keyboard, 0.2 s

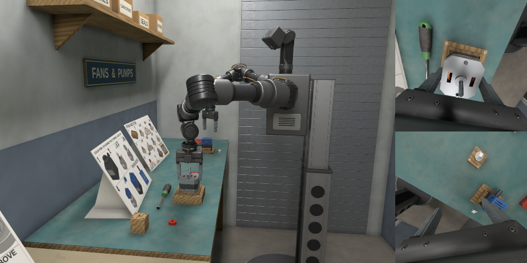R 80 358 1983, 0 100 0, -63 -1 77, 94. L -35 445 1286, 0 100 0, 99 0 -14, 80. Base. Camera 1344, 0 19 98, 100 0 0

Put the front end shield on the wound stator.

L> x10
